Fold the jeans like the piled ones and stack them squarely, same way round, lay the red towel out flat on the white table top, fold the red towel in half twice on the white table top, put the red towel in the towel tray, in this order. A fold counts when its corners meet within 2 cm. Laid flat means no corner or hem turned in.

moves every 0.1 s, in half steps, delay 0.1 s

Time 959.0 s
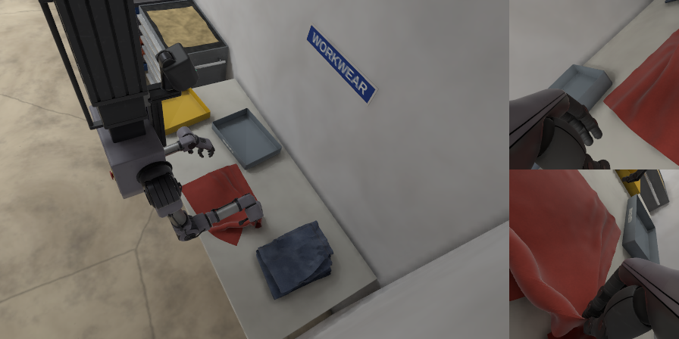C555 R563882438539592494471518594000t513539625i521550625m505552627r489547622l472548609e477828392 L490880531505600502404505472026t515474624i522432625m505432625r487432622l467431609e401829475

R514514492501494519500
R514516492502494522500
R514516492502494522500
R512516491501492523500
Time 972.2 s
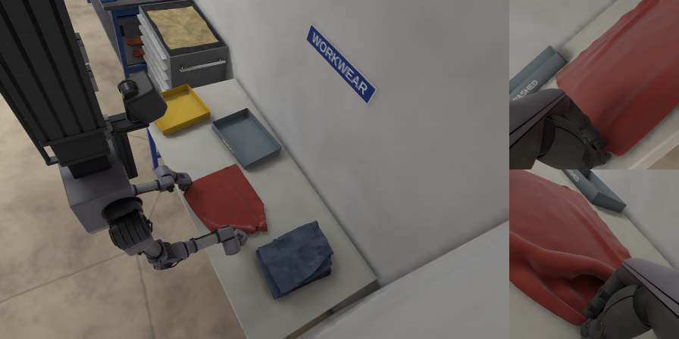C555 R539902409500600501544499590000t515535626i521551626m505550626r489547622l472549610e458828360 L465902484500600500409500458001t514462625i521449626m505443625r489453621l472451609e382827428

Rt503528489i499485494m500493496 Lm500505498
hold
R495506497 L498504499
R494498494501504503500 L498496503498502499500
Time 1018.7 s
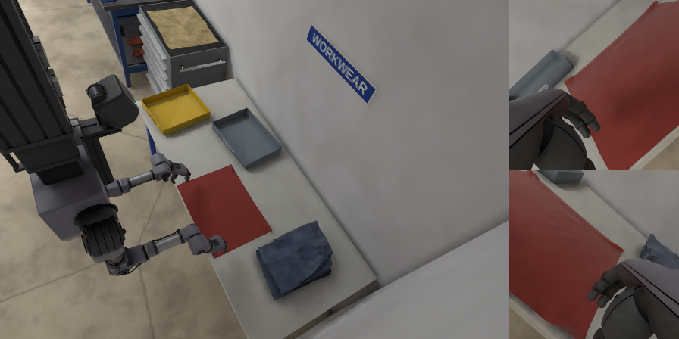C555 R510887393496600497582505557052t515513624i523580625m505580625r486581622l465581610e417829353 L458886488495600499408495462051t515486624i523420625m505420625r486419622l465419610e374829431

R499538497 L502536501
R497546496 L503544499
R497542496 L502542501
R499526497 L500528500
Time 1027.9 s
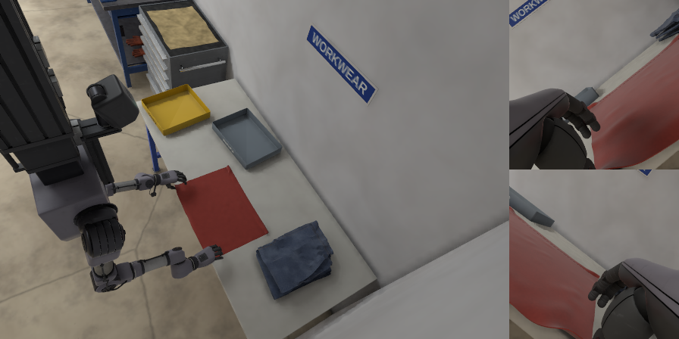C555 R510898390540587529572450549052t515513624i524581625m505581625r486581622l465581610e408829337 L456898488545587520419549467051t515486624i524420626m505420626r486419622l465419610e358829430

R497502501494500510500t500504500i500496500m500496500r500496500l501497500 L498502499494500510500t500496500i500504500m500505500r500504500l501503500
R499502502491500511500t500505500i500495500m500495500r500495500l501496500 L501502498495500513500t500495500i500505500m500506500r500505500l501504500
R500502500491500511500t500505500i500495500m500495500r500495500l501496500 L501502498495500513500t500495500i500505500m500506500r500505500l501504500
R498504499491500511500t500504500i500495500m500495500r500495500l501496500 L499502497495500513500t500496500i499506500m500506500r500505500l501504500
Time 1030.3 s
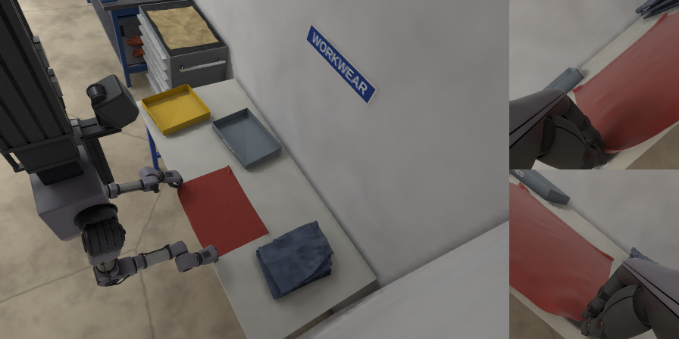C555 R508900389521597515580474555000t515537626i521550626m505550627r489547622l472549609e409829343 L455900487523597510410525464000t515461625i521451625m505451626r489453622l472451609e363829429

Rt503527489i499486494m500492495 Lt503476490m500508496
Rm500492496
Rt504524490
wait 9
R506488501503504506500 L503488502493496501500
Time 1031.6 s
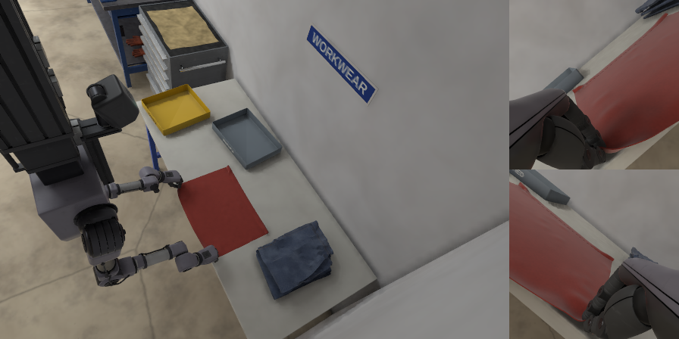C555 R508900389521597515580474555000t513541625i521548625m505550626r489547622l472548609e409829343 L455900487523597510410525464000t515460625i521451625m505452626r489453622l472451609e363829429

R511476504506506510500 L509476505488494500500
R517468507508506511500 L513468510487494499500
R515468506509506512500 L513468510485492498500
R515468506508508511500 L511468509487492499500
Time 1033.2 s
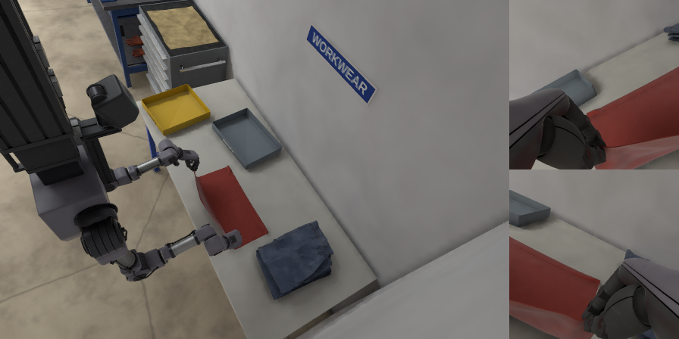C555 R532868402496597526588491547000t513542624i521548625m505550626r489547622l472548609e438829350 L479867499518597484412509453000t515460625i521451625m505451626r489453622l472451609e385829448

L508490507497500501500
R498502499502500501500
hold
hold
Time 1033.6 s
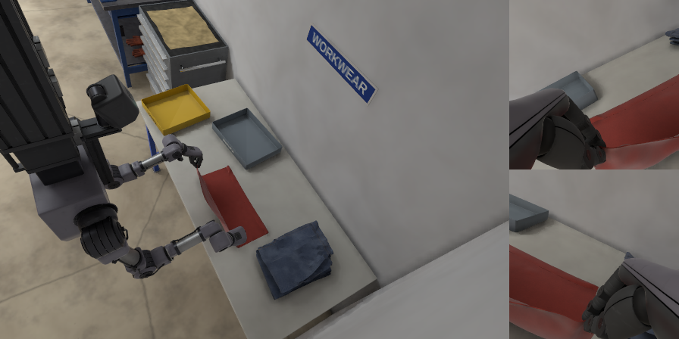C555 R534865403495596526588492547000t513542624i521548625m505550626r489547622l472548609e440828351 L480865501518597483412507453000t515460625i521451625m505451626r489453622l472451609e387828449

hold
hold
R498500499 L498500499
L498500499 B501500500
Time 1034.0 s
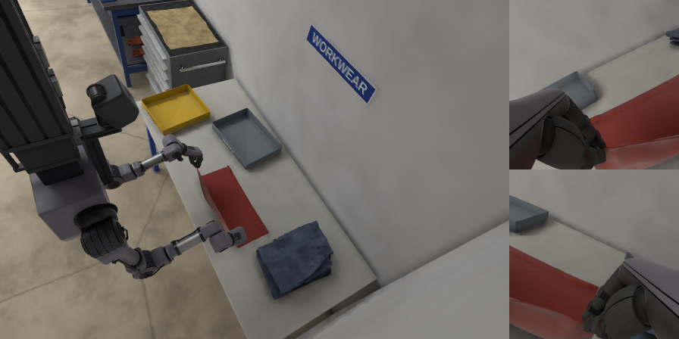C555 R534865403495596526588492547000t513542624i521548625m505550626r489547622l472548609e440828350 L480864501518597483412508453000t515460625i521451625m505451626r489453622l472451609e386828449

R497500498 L497500498 B503500500
R495500497 L495500497 B504500500
R491498495 L493500496 B505500500
R490500494 L490500494 B505500500
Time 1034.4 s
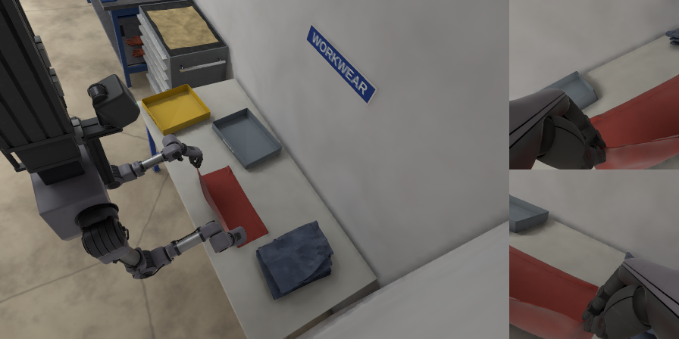C555 R535865403495596526588492547000t513542624i521548625m505550626r489547622l472548609e440829351 L481864501518597483412508453000t515460625i521451625m505451626r489453622l472451609e386828449

R488500493 L488500493 B507500500
R486500492 L486500492 B508500500
R484500491 L485500489 B509500500
R484500488 L484500488 B510500500
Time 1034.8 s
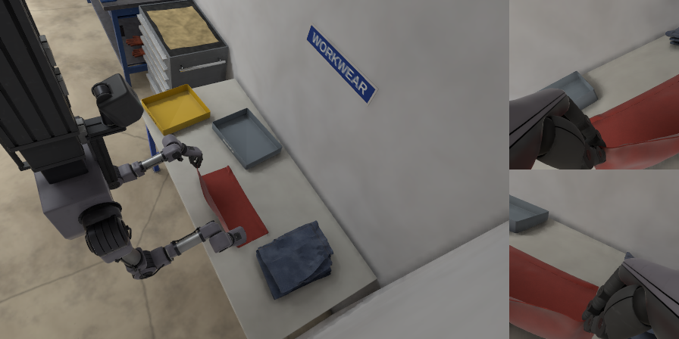C555 R534865403495596526588492547000t513542624i520548625m505550626r489547622l472548609e440829350 L480865501518597483412508453000t515460625i521451625m505451626r489453622l472451609e386829449

R480502486 L481500489 B511500500
R479500488 L479500488 B512500500
R477500487 L477500487 B513500500
R477500487 L476502486 B514500500
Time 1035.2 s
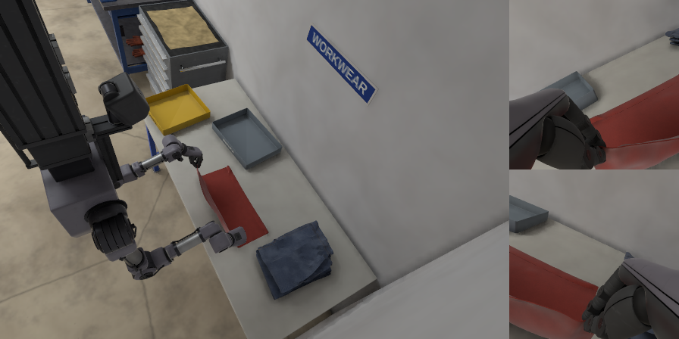C555 R534865403495596526588492547000t513542624i520548625m505550626r489547622l472548609e440830350 L480864501518597483412508453000t515460625i521451625m505451626r489453622l472451609e387830449

R476500486 L477500487 B514500500
R474500485 L474500485 B515500500
R470500483 L470500483 B516500500
R472500484 L470500483 B516500500
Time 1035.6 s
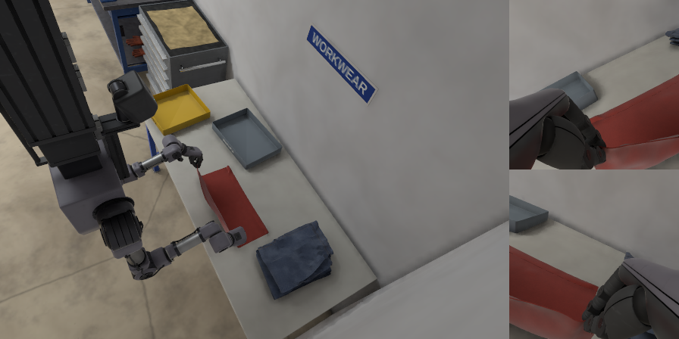C555 R534865403495596526588492547000t513542624i521548625m505550626r489547622l472548609e440830350 L480865500518597483412508453000t515460625i521451625m505451626r489453622l472451609e387830449

R472500484 L472500484 B516500500
R470500483 L470500483 B517500500
R470500483 L470500483 B518500500
R470500483 L470500483 B518500500
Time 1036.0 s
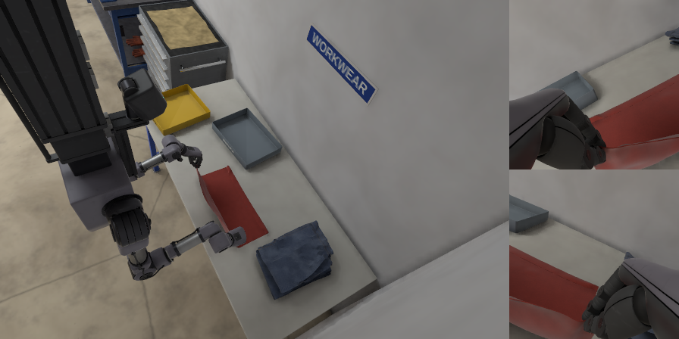C555 R534865403495596526588492547000t513542624i520548625m505550626r489547622l472548609e440830350 L480865500518597483412508453000t515460625i521451625m505451626r489453622l472451609e386830449

R469500482 L469500482 B518500500
R469500482 L469500482 B517500500
R469500482 L470500481 B517500500
R469502482 L470500483 B518500500
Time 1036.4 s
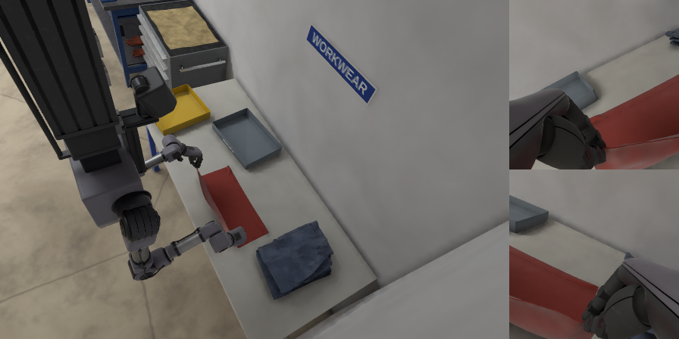C555 R534865403495596526588492547000t513542624i520548625m505550626r489547622l472548609e440829350 L480864500518597483412508453000t515460625i521451625m505451626r489453622l472451609e387830449

R471500482 L470500483 B518500500
R470500483 L470500483 B517500500
R470500483 L471500482 B516500500
R469502482 L469502482 B516500500
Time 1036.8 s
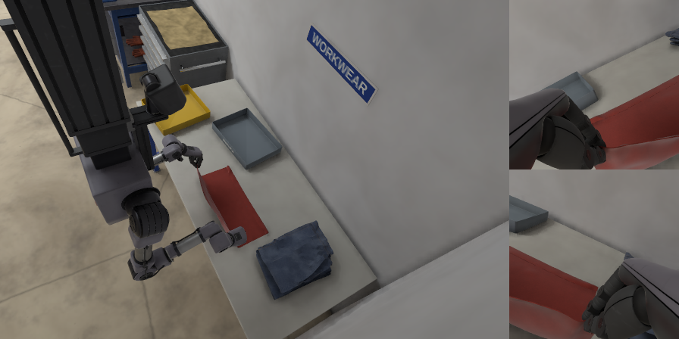C555 R534865403495596526588491547000t513542624i520548625m505550626r489547622l472548609e440828349 L481864500518597483412508453000t515460625i521451625m505451626r489453622l472451609e387828448

R474500485 L472500484 B516501500
R476500486 L476500486 B516501500
R474500485 L476500486 B515500500
R476500486 L476500486 B514500500
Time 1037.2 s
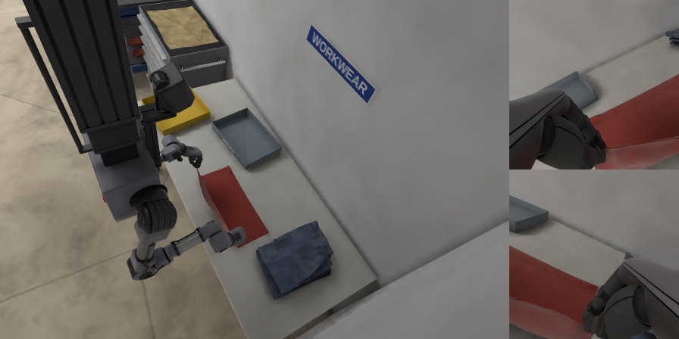C555 R534865403495596526588492547000t513542624i520548625m505550626r489547622l472548609e440826349 L480864501518597483412508453000t515460625i521451625m505451626r489453622l472451609e386827448

R477500485 L478500486 B513500500
R478500490 L479502488 B512500500
R481500489 L481500489 B511500500
R484500488 L481500489 B510500500
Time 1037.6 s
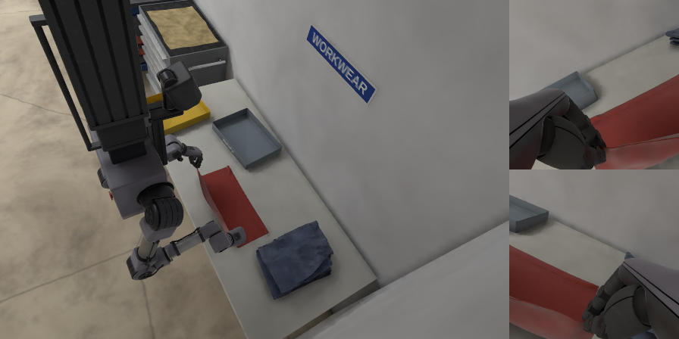C555 R534865403495596526588492547000t513542624i520548625m505550626r489547622l472548609e439824349 L480865501518597483412508453000t515460625i521451625m505451626r489453622l472451609e387825448

R483500490 L483500490 B509500500
R488500493 L488500493 B508500500
R488500493 L488500493 B507500500
R490500494 L490500494 B506500500
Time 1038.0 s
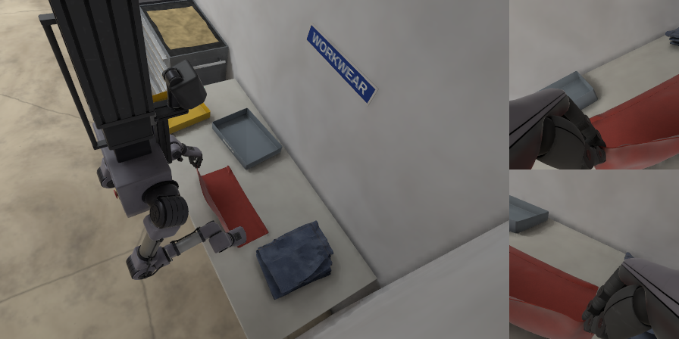C555 R534865403495596526588492547000t513542624i520548625m505550626r489547622l472548609e440823348 L480865500518597483412508453000t515460625i521451625m505451626r489453622l472451609e387823448

R491500495 L491500495 B505500500
R493500496 L493500496 B504500500
R497500498 L497500498
hold
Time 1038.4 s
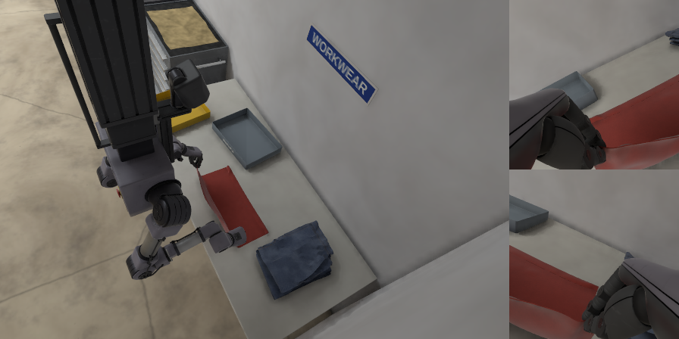C555 R534865403495596526588492547000t513542624i520548625m505550626r489547622l472548609e440822348 L480864501518597483412508453000t515460625i521451625m505451626r489453622l472451609e387822448

hold
hold
hold
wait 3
R514484508 L514484508
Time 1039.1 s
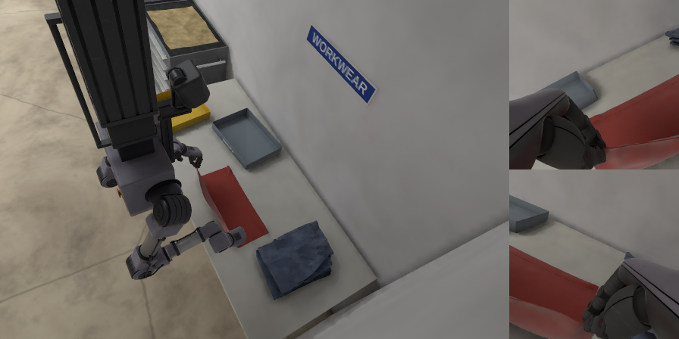C555 R534865403495596526588492547000t513542624i520548625m505550626r489547622l472548609e440821348 L480864500518597483412508453000t515460625i521451625m505451626r489453622l472451609e386822448

R530468517501500503500 L529470518497500501500
R540458523503500504500 L539460524496500500500
R537460523502500505500 L539460524496500500500
R533464519 L534464521495500502500
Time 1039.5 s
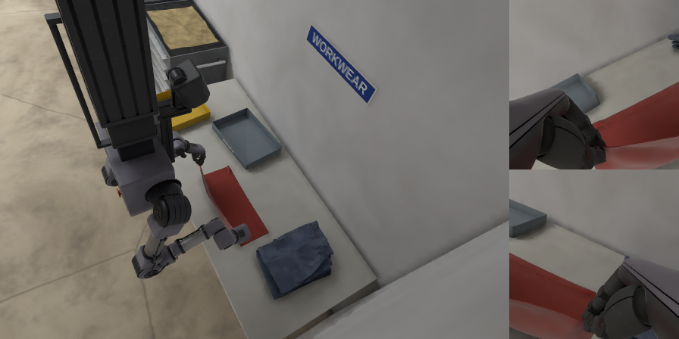C555 R539860405494596527588492547000t513542624i520548625m505550626r489547622l472548609e446824350 L485859503518597481412507453000t515460625i521451625m505451626r489453622l472451609e391825452

R535462520503500504500 L534462521
R538462519503498504500 L536462522496500500500
R536462518 L535464520496500500500
R535462520501500503500 L534464521496500500500
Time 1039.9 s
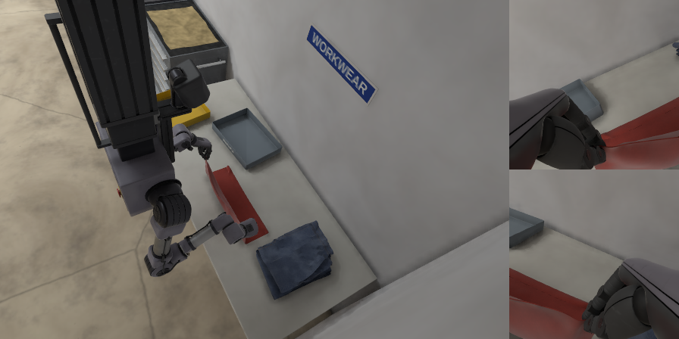C555 R546852409491596528588495547000t513542624i520548625m505550627r489547622l472548609e457827353 L492852507517596478412505453000t515460625i521451625m505451626r489453622l472451609e400828460

R536460522502500505500 L534462521496502500500
R537462521 L534462521
R538462522503500504500 L536462522496500503500
R537462521503500504500 L537462521495500502500
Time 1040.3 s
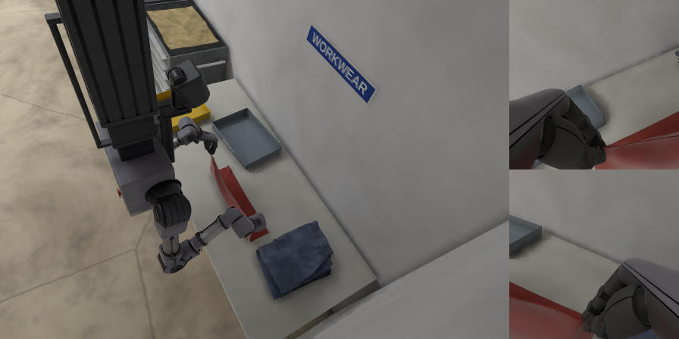C555 R554844414488595529588497548000t513542624i520548625m505550627r489547622l472548609e469829358 L499844512517595475412504453000t515460625i521451625m505451626r489453622l472451609e409830469

R537460521501500503500 L537462521496500500500
R535462520501500503500 L534464521496500500500
R535462520503500504500 L534464521
R537462521502500505500 L535462520496500500500
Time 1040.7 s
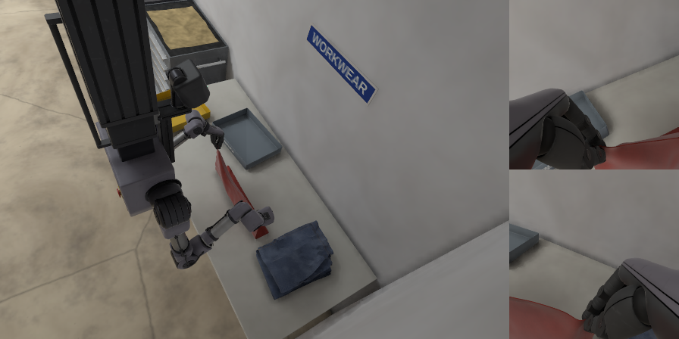C555 R561836418486594530588498548000t513542624i520548625m505550627r489547622l472548609e481829363 L507836516516595472412501453000t515460624i521451625m505451626r489453622l472451609e419830477

R538462522 L538464519495500502500i499513495
R538466522502500505500 L539466524495500502500
R538468522502500505500 L539468524495500502500
R541470521502500505500 L540468523495500502500
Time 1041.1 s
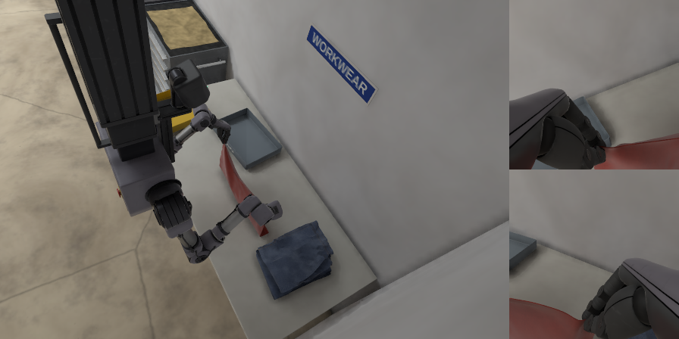C555 R569828422483594531588501548000t514542624i520548625m505550627r489547622l472548609e493827368 L515829520515594469412499453000t515460624i521451625m505451626r489453622l472451609e430828485

R541470521502500505500 L541468525496500503500
R543468522500500504500 L541468525496500503500
R541468521500500504500 L540470523495500502500
R540470523502500505500 L540470523495498502500
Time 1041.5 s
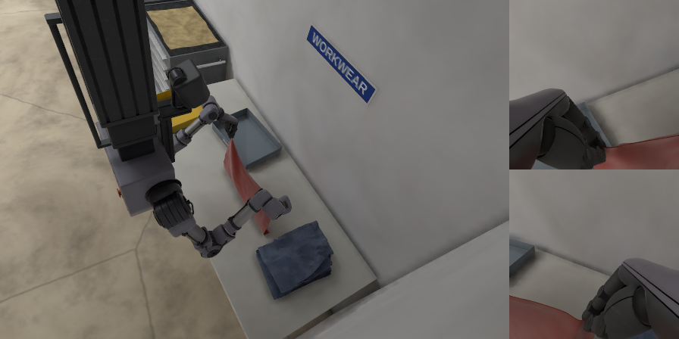C555 R577822427479593531588504548000t514542624i520548625m505550627r489547622l472548609e505823374 L523822525514593465412496453000t515460625i521451625m505451627r489453622l472451609e441823492

R542470524502502505500 L542468524495498502500
R543468522502502505500 L540468523495500502500
R538470522502500505500 L537470523496500503500
R524482514 L523482515497500501500
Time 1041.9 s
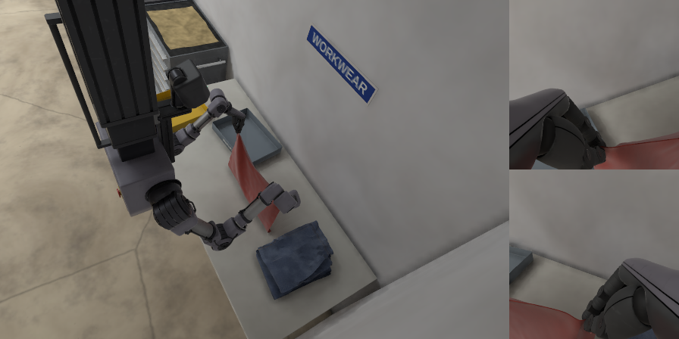C555 R586815431475591532588507547000t514542624i520548625m505550627r489547622l472548609e515817380 L532815529513591461412492453000t515460624i521451625m505451627r489453622l472451609e451817497

R509494505
hold
hold
hold
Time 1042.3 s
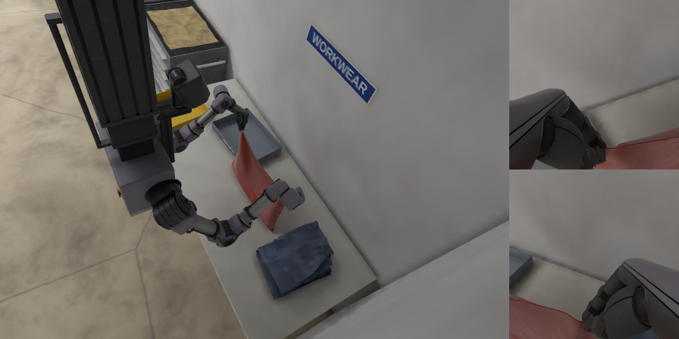C555 R589813433474591532587508548000t514542624i520548625m505550627r489547622l472548609e519815382 L535813531512591460412491453000t515460624i521451625m505451627r489453622l472451609e455815499

hold
hold
hold
hold
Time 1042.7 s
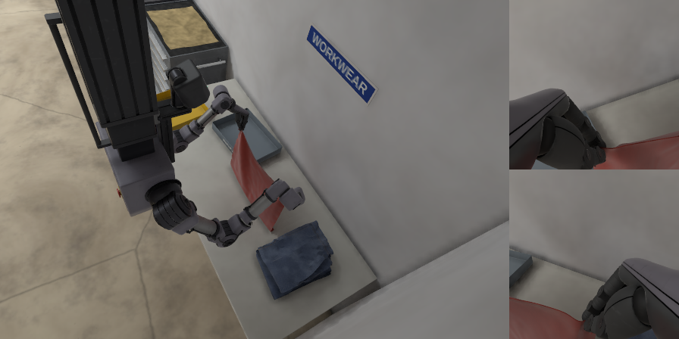C555 R589813433474591532587508548000t514542624i520548625m505550627r489547622l472548609e518815382 L535813531512591460412491453000t515460624i521451625m505451627r489453622l472451609e454815499

hold
hold
hold
hold
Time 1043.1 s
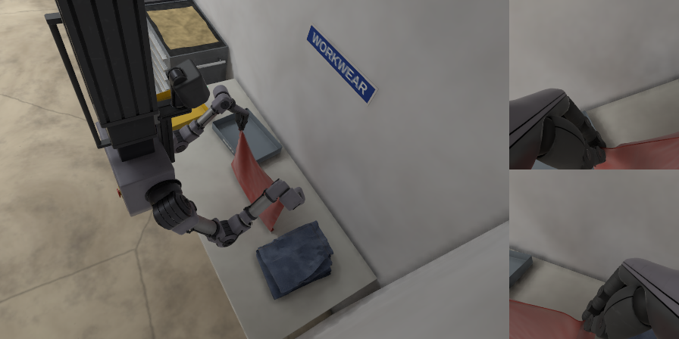C555 R589813433474591532587508548000t514542624i520548625m505550627r489547622l472548609e518815382 L535813531512591460412491453000t515460624i521451625m505451627r489453622l472451609e454815499

hold
hold
hold
hold
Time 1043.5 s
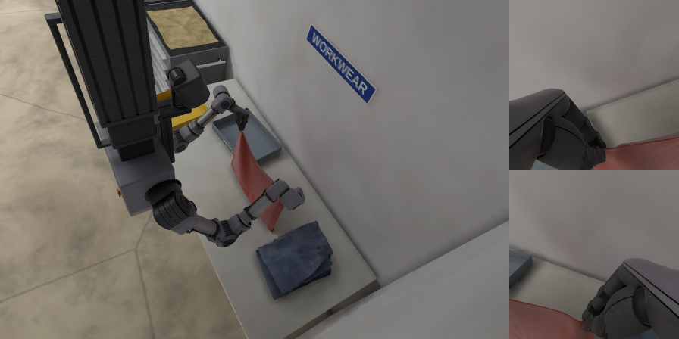C555 R589813433474591532587508548000t514542624i520548625m505550627r489547622l472548609e518815382 L535813531512591460412491453000t515460624i521451625m505451627r489453622l472451609e454815499

hold
hold
hold
hold
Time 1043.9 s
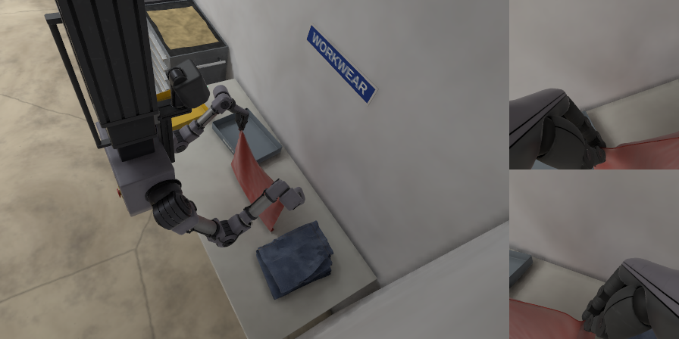C555 R589813433474591532587508548000t514542624i520548625m505550627r489547622l472548609e518815382 L535813531512591460412491453000t515460624i521451625m505451627r489453622l472451609e454815499

hold
hold
hold
hold
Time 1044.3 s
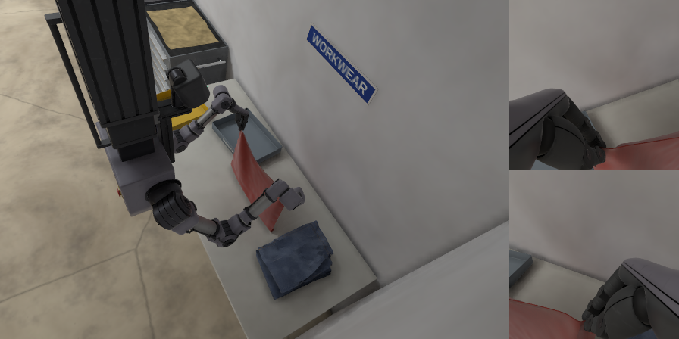C555 R589813433474591532587508548000t514542624i520548625m505550627r489547622l472548609e518815382 L535813531512591460412491453000t515460624i521451625m505451627r489453622l472451609e454815499

hold
hold
hold
hold
hold
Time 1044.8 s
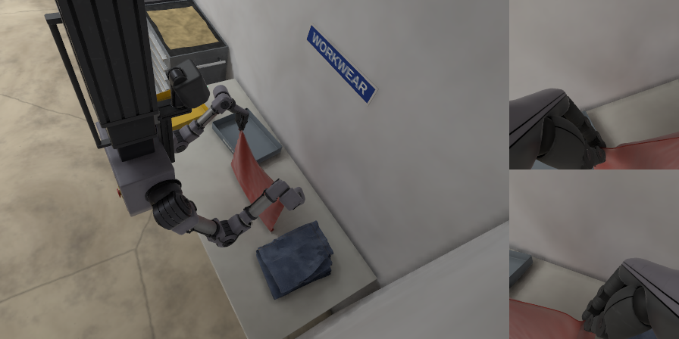C555 R589813433474591532587508548000t514542624i520548625m505550627r489547622l472548609e518815382 L535813531512591460412491453000t515460624i521451625m505451627r489453622l472451609e454815499

hold
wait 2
R501502498506502506500
R502502497513504514500
R503502495516504516500
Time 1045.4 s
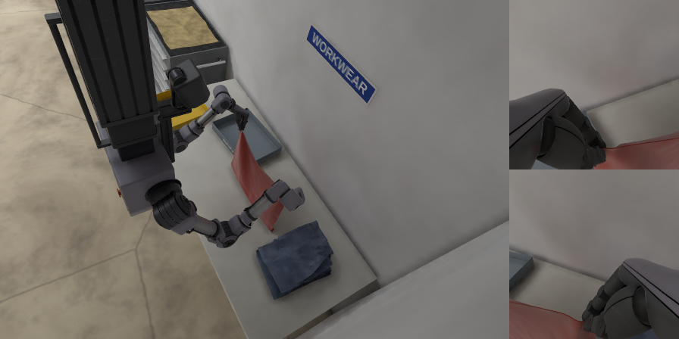C555 R589813433470588537588510547000t514542624i520548625m505550627r489547622l472548609e519815379 L535813531512591460412491453000t515460624i521451625m505451627r489453622l472451609e454815499

R504502497516502516500
R504504497519502515500
R502504497519504515500
R500504496516504516500
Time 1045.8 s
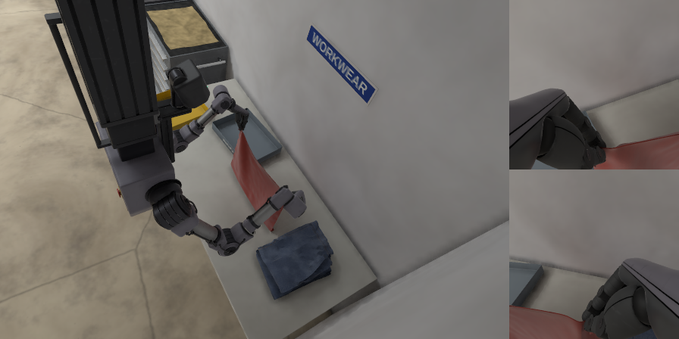C555 R589814433463580546587513547000t513542624i520548625m505550627r489547622l472548609e521814373 L535813531512591460412491453000t515460624i521451625m505451627r489453622l472451609e454815499

R501504498516504516500
R504502497517504514500
R502502497517504514500
R503504495516504516500
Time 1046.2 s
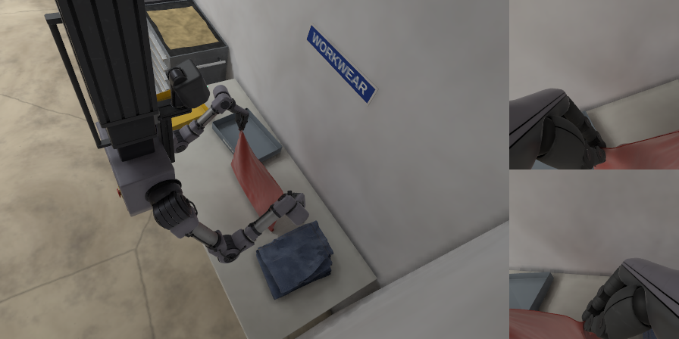C555 R589814433456570556587517547000t513542624i520548625m505550627r489547622l472548609e522814365 L535813531512591460412491453000t515460624i521451625m505451627r489453622l472451609e454815499

R502504497516504516500
hold
hold
R500500500502500501500
